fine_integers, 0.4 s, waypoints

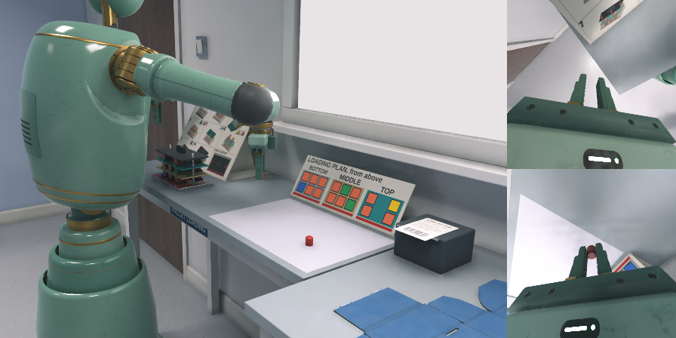R 403 -298 92, 0 0 -100, 72 69 0, 17. L 402 400 156, 1 0 -100, -77 -64 -1, 20. Base. Camera -352 -1349 441, 55 79 -25, 82 -57 0
40325,-29806,9183,-12375,-28875,-42,1675,40238,40047,15607,-28454,13254,-161,2017,0,0,0

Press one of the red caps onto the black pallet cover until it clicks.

35884,-16107,12127,-12062,-28984,-6,718,40249,40055,15601,-28457,13255,-168,2017,7,-3,0
